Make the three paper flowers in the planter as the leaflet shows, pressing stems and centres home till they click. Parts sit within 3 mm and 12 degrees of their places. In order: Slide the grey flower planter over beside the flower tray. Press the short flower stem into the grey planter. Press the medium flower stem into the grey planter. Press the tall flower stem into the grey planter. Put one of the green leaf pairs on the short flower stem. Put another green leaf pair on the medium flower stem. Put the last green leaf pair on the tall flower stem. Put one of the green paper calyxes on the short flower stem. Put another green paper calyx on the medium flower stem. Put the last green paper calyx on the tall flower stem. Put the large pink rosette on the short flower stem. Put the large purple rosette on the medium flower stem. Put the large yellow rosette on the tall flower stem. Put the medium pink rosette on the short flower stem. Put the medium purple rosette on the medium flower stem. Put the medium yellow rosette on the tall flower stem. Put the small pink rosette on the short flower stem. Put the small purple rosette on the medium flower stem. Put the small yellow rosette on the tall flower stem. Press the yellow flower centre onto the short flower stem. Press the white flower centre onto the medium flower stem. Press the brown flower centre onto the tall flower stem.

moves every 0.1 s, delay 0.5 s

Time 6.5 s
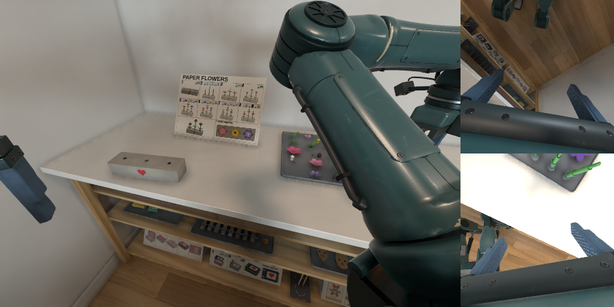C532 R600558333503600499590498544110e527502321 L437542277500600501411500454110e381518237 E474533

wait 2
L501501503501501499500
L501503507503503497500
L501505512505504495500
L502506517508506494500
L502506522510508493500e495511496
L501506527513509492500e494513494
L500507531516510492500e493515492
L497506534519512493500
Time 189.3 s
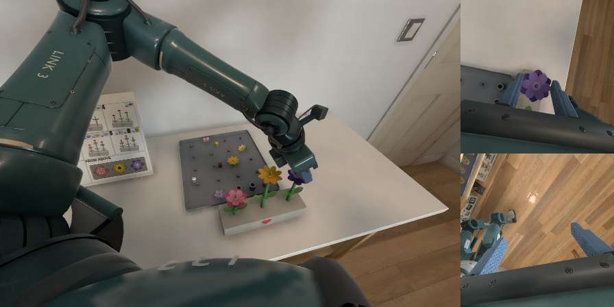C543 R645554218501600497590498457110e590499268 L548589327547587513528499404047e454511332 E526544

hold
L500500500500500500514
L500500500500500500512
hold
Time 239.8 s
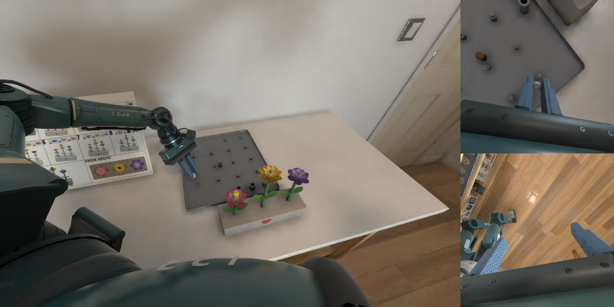C543 R645554218501600497590498457110e590498268 L470622351540587473445499416014e401540318 E526544

L547464484499498499500e520484514
L549467483
L551470483500499500500
L553473482500498500500
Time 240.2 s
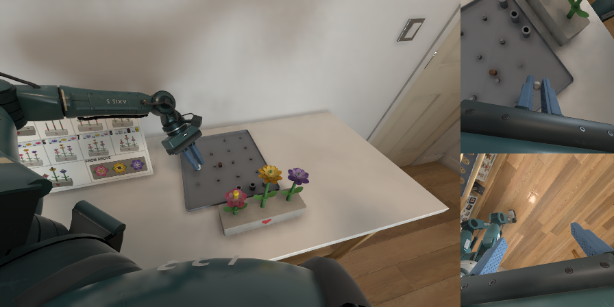C543 R645554218501600497590498457110e590499268 L479606348540588474446500416014e400536317 E526544

L554478482
L554482481500499499500e542481514
L556486481500498499500
L556491482
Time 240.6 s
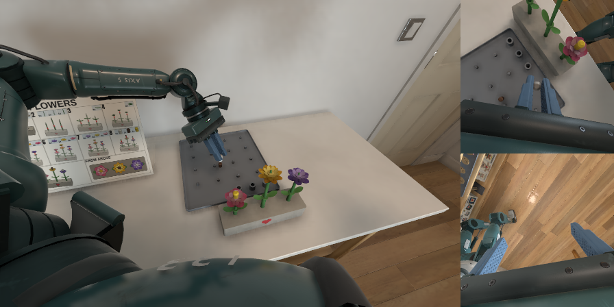C543 R645554218501600497590498457110e590498268 L499590342541587474448499415014e409528323 E526544

L551500483
L543508486500499499500
L528513491
L513515496
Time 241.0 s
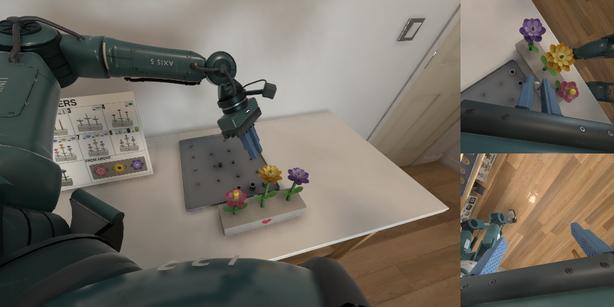C543 R645554218501600497590498457110e590498268 L525579333541587475450499413014e431519332 E526544

L503510499
hold
L500500501
L500500501
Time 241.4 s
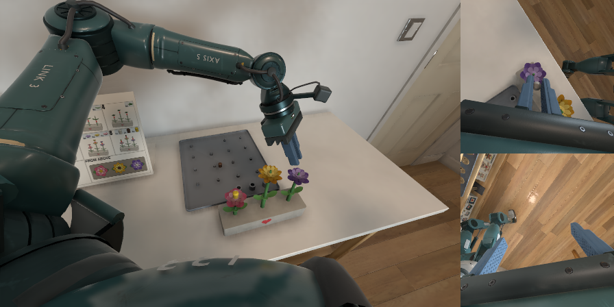C543 R645554218501600497590498457110e590499268 L544579327542587476451499413014e446518334 E526544

hold
L500501500
L500502501
L500504501
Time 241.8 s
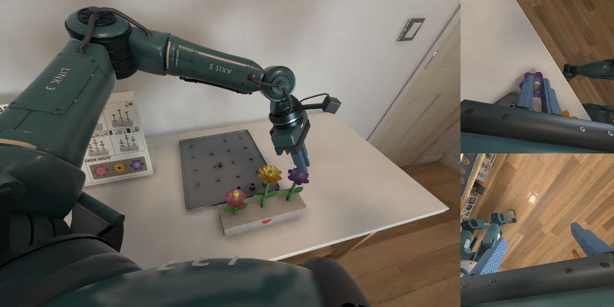C543 R645554218501600497590498457110e590499268 L548584325543587476452499412014e450519335 E526544

L500505500
L500506500
L500506500e502499500
hold
hold
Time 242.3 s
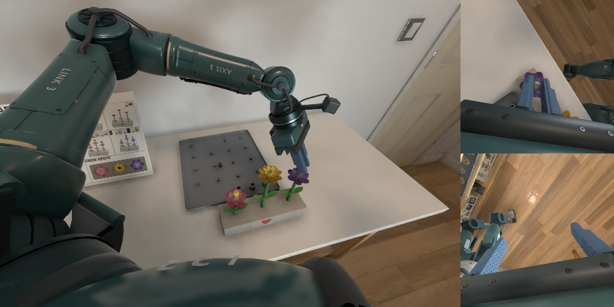C543 R645554218501600497590498457110e590498268 L548584326543587476452499412014e450520335 E526544

hold
L500500500
L500502500
L500504500
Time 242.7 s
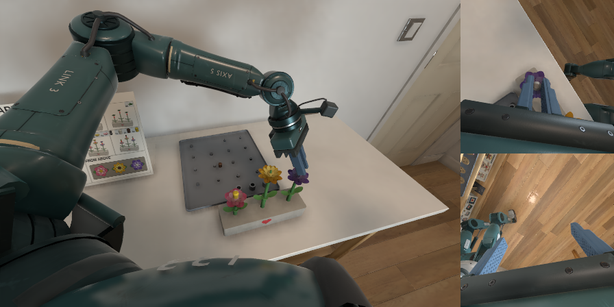C543 R645554218501600497590498457110e590499268 L548587326543587476452499412014e451520335 E526544

L500505500
L500504500
L500504500
hold
L500503500
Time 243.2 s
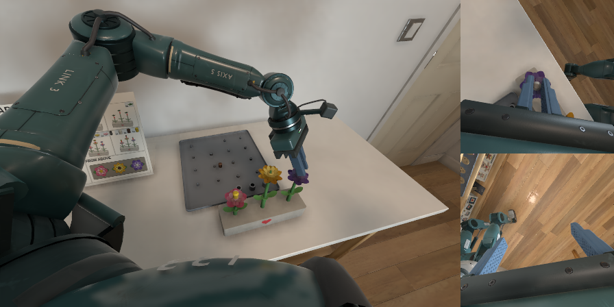C543 R645554218501600497590498457110e590499268 L548587326543587476452499412014e451520335 E526544

L500501500
hold
hold
L500501500500500500514
L500501500500500500512
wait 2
L495498504
